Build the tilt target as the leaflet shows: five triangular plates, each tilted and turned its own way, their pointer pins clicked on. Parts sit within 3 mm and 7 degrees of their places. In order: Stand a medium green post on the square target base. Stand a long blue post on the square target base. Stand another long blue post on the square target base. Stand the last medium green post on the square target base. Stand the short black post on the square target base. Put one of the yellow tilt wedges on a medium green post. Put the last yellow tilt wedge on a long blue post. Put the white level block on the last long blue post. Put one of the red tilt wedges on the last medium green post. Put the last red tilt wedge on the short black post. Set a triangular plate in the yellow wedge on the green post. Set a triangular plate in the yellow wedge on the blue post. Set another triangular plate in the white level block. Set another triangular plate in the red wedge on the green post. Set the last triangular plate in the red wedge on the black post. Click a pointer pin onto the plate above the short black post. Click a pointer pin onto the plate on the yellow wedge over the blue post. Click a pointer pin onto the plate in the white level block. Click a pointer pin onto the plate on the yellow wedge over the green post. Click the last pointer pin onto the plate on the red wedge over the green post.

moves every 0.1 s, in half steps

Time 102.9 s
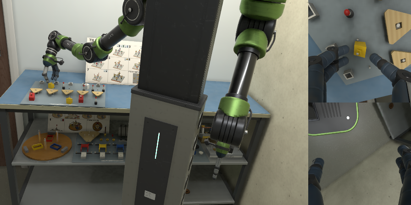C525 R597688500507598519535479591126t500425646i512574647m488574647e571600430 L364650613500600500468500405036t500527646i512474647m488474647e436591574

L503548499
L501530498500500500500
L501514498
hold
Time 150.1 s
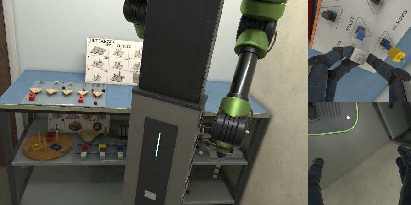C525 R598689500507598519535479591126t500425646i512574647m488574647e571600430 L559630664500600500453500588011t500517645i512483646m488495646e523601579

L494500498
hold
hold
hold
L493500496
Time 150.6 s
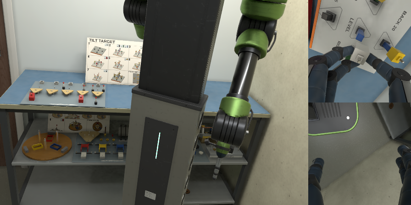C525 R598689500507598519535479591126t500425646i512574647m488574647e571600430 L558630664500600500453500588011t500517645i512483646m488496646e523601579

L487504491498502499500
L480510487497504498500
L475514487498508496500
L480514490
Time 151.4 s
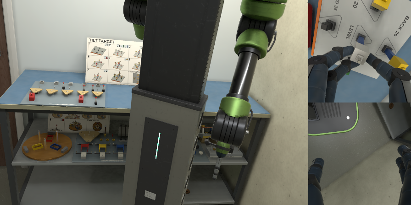C525 R598689500507598519535479591126t500425646i512574647m488574647e571600430 L554634662502600498457503590011t500517645i512483646m488496646e519605576

L498500499
hold
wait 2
L499502497
L499506497
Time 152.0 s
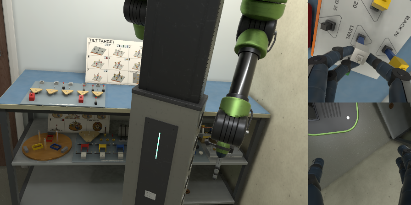C525 R598689500507598519535479591126t500425646i512574647m488574647e571600430 L554635662502600498457503590011t500517645i512483646m488496646e519605576

L499508497
L498508499
L498510499
L498510499
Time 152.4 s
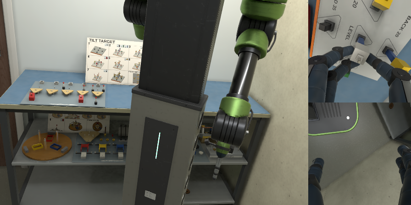C525 R598689500507598519535479591126t500425646i512574647m488574647e571600430 L554636662502600498457503590011t500517645i512483646m488496646e519605576

L498512499
L498512499
L499512497
L499510497
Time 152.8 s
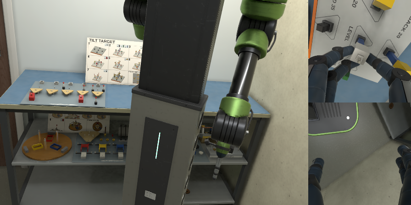C525 R598689500507598519535479591126t500425646i512574647m488574647e571600430 L554639662502600498457503590011t500517645i512483646m488496646e518605575

hold
Li500512496m500502499
Lt500492497m500503498
Lt500491497i500513495m500504498
Lm500503499
L498498499
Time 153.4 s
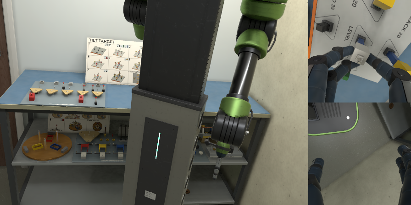C525 R598689500507598519535479591126t500425646i512574647m488574647e571600430 L554639662502600498457503590010t500517645i512483646m488496645e518605575

hold
hold
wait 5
Lt500494498i500509497m500502499
Lt500498499i500503499m500500499
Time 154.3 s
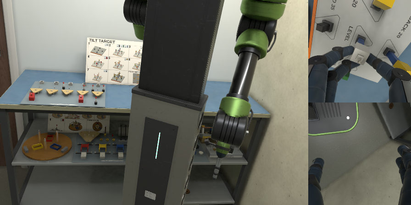C525 R598689500507598519535479591126t500425646i512574647m488574647e571600430 L554639662502600498457503590010t500517645i512483646m488496646e518605575

Lt500501500i500499500m500499500
Lt500502500i500498500m500497500
Lt500503500i500497500m500496500
Lt500505500i500496500m500494500
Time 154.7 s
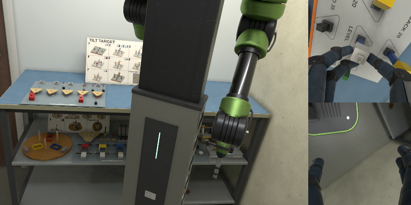C525 R598689500507598519535479591126t500425646i512574647m488574647e571600430 L554639662502600498457503590016t500520645i512480646m488494646e518605575

Lt500509500i500491500m500481501
Lt500505500i500494500m500483501
Li500498500
hold
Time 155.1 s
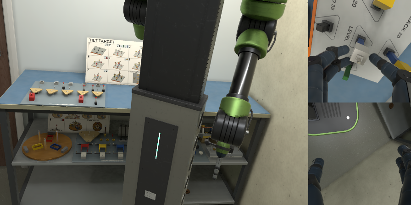C525 R598689500507598519535479591126t500425646i512574647m488574647e571600430 L554639662502600498457503590033t500526645i512474646m488477647e518605575

hold
hold
L499486497
L498472499
L497448498504500498500
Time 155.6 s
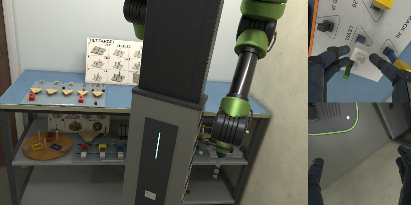C525 R598689500507598519535479591126t500425646i512574647m488574647e571600430 L554637662502600498457503590033t500526645i512475646m488476647e519605576

L486430496506498494500
L450428492514494490500
L412438486521488485500
L383460480525478483500
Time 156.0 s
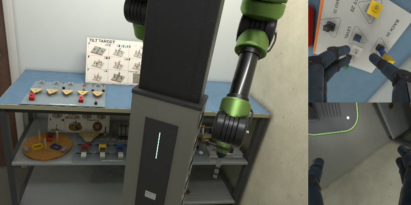C525 R598689500507598519535480591126t500425646i512574647m488574647e571600430 L548625661507600506454498589033t500526645i512475646m488476647e515608574

L373476476526470481500
L375488473522464483500
L382496472521462485500
L387500468519462486500
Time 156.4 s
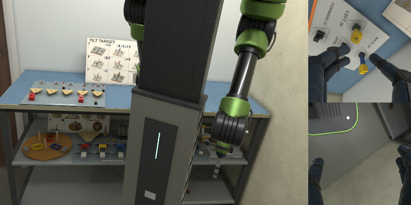C525 R598688500507598519535479591126t500425646i512574647m488574647e571600430 L526622657515596523437492577033t500526645i512475646m488476647e503616562

L388504467519460486500
L388504464517460487500
L386506463517458487500
L385506460516458489500
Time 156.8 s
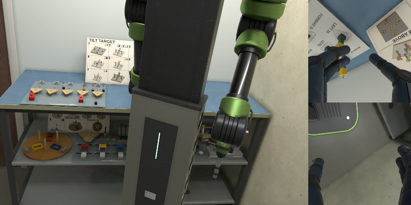C525 R598688500507598519535479591126t500425646i512574647m488574647e571600430 L506623651516591537420490559033t500526645i512475646m488476647e495621550

L385508457516458489500
L383508456515458491500
L383510454514456490500
L381512453513454491500
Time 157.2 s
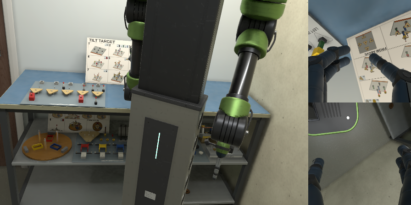C525 R598688500507598519535479591126t500425646i512574647m488574647e571600430 L486624644511586549407492535033t500526645i512475646m488476647e491623537

L382512451512454493500
L381514448510454495500
L380512447509454494500
L378514446506454494500
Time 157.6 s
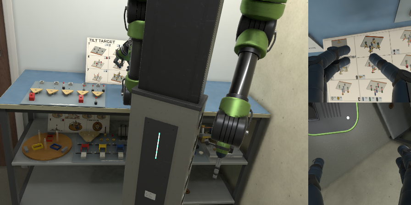C525 R598688499507598519535479591126t500425646i512574647m488574647e571600430 L464627635501582557400495508033t500526645i512475646m488476647e490623527

L379514444503454495500
L380514443500454496500
L383514442500454496500
L383514442498454496500
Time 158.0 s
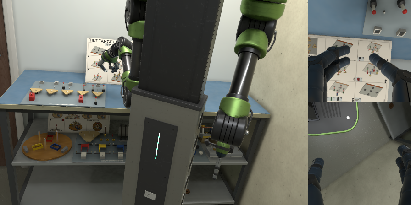C525 R598688499507598519535479591126t500425646i512574647m488574647e571600430 L443629625488582557402499480033t500526645i512475646m488476647e491623524

L383514442494454494500
L384514440493454493500
L384514440492454490500
L387514440490454489500
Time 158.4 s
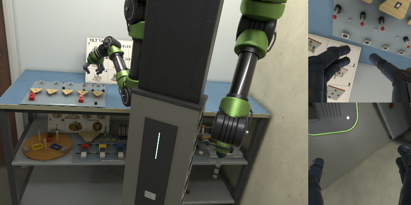C525 R598688499507598519535479591126t500425646i512574647m488574647e571600430 L422632614477584549411503454033t500526645i512475646m488476647e490623529

L389514439489454488500
L392514438487456487500
L395514438488456485500
L397512439486458484500
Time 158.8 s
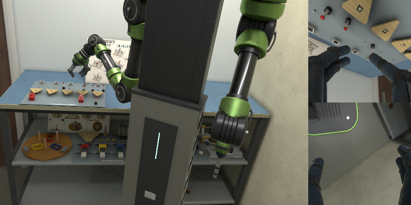C525 R598688499507598519535479591126t500425646i512574647m488574647e571600430 L403635602473589537427506432033t500526645i512475646m488476647e482623537

L399512438487458483500
L402512438486458481500
L403512436486458481500
L406512435487460480500
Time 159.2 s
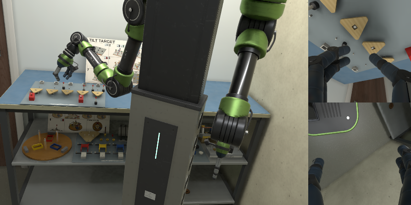C525 R597688500507598519535479591126t500425646i512574647m488574647e571600430 L387637593475594525445508417033t500526645i512475646m488476647e469619544

L407514434487462480500
L408516429483462478500
L405516425482466477500
L411516424482472477500
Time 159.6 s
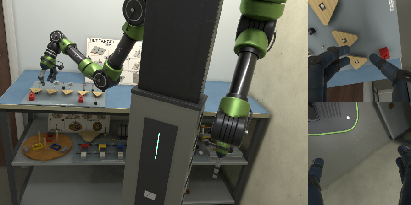C525 R597688500507598519535479591126t500425646i512574647m488574647e571600430 L368641579486598510469505405033t500526645i512475646m488476647e453613549

L419518430483480478500
L439520442487488480500
L459520457491494485500
L478514474494498491500
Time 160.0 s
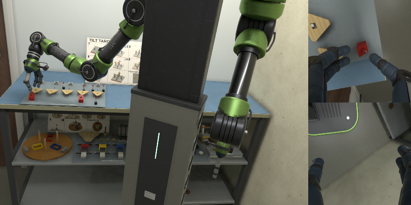C525 R597688499507598519535479591126t500425646i512574647m488574647e571600430 L357645567499600501479501402033t500526645i512475646m488476647e439605550

hold
hold
hold
hold
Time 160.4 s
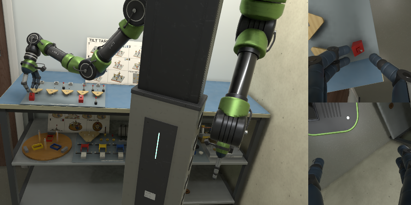C525 R597688499507598519535479591126t500425646i512574647m488574647e571600430 L355646566500600500479500402033t500526645i512475646m488476647e438604550

hold
L502498501
L503498502
hold
L504498500
hold
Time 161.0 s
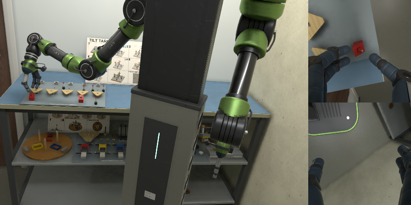C525 R597688499507598519535479591126t500425646i512574647m488574647e571600430 L356646566500600500479500402033t500526645i512475646m488476647e438604550

hold
hold
L500516500
L499536502
L501554503
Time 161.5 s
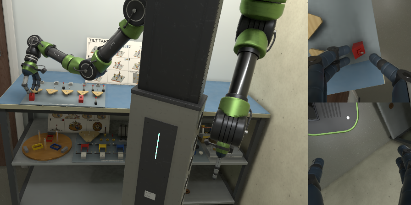C525 R597688499507598519535479591126t500425646i512574647m488574647e571600430 L355650566500600500479500402033t500526645i512475646m488476647e438604550

L502560501
L503550499
L503532499
L501514498
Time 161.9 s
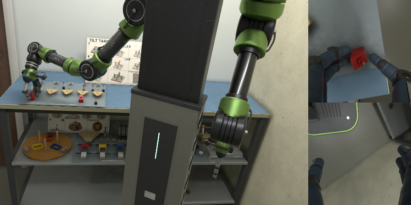C525 R597688500507598519535479591126t500425646i512574647m488574647e571600430 L355657567500600500479500402033t500526645i512475646m488476647e438605550

hold
hold
Lt500496500i500503500m500504500
Li500504500m500505500
Lt500496500
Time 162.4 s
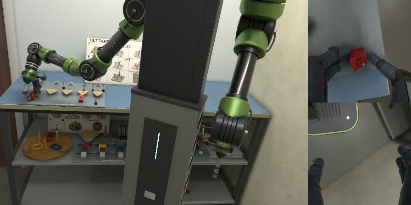C525 R597688499507598519535479591126t500425646i512574647m488574647e571600430 L355658567500600500479500402029t500523645i512477646m488478647e439605550

Lt500496500i500504500m500505500
Lt500496500i500504500m500505500
Lt500496500m500505500
Lt500501500i500504500m500502500
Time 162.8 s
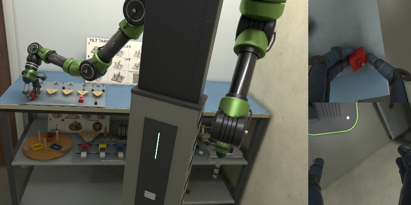C525 R597688499507598519535479591126t500425646i512574647m488574647e571600430 L355658566500600500479500402021t500520645i512481646m488482647e439605550

Lt500501500i500504501m500500499
hold
Li500505500
Li500506500
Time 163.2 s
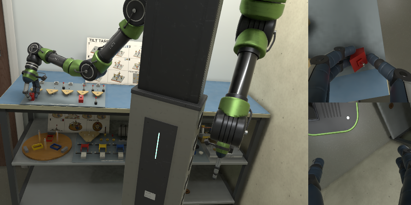C525 R597688499507598519535479591126t500425646i512574647m488574647e571600430 L355658567500600500479500402020t500521646i512485647m488482646e439605550

Li500506500m500499501
Li500506500
Li500506499
Li500506499
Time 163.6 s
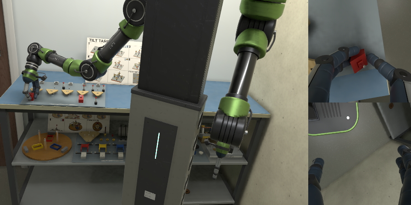C525 R597688499507598519535479591126t500425646i512574647m488574647e571600430 L355658567500600500479500402017t500521646i512492647m488481647e439605550

Lt500496499i500503499m500504499
Lt500492498i500504498m500507498
Lt500494498m500506498
hold
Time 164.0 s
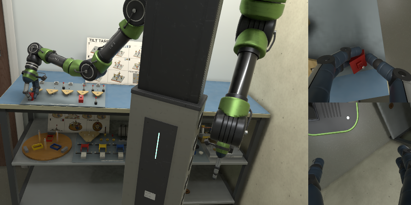C525 R597688499507598519535479591126t500425646i512574647m488574647e571600430 L355658567500600500479500402012t500518645i512495645m488482647e439605550

Lt500495498i500502499m500507498
Lt500494498i500503499m500508497
Lt500493498
Lm500509497
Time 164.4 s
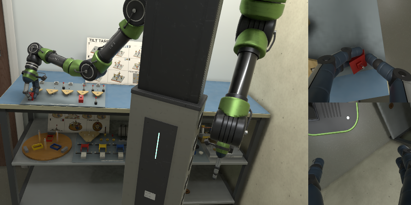C525 R597688499507598519535479591126t500425646i512574647m488574647e571600430 L355658567500600500479500402011t500517645i512496645m488483647e439605550

hold
Lt500493498
L502488501
L507476504t500492498i500503499m500510497
L523466517502498501500t500492497
L540464530502498504500
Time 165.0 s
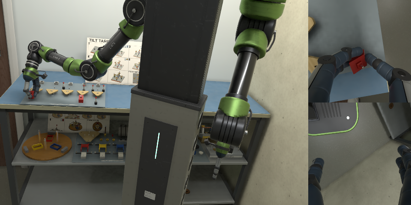C525 R597688499508598519535479591126t500425646i512574647m488574647e571600430 L356655567500600500479500402010t500517645i512497645m488482647e439605550

L552468541508500517500t500492497i500503499m500511496
L559472542514500530500t500491497i500504499m500512496
L566476542519498538500i500504498m500513495
L572476543523494538500
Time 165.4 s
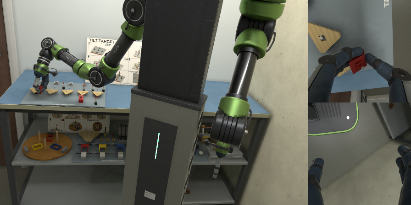C525 R597688500508598519535479591126t500425646i512574647m488574647e571600430 L365650575485599507480503402010t500517644i512497645m488482647e452613549

L577476547527492536500
L580476546531490534500
L584476547534488531500
L586476548538486526500
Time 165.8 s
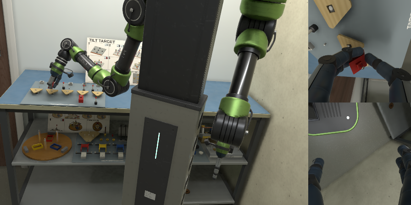C525 R597688500508598519535479591126t500425646i512574647m488574647e571600430 L378646584463590522483516403010t500517645i512498645m488483647e469620542

L590476548539486520500
L590478548541486517500
L593478547543486511500
L595478549546488506500
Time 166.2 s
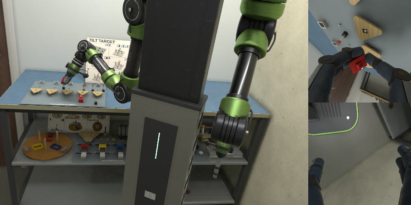C525 R598688499508598519535479591126t500425646i512574647m488574647e571600430 L394642593450578538489538408010t500517645i512498645m488483647e483623534

L598478548547490501500
L600480547546492494500i500502499
L600480547545494489500
L600480547544494483500
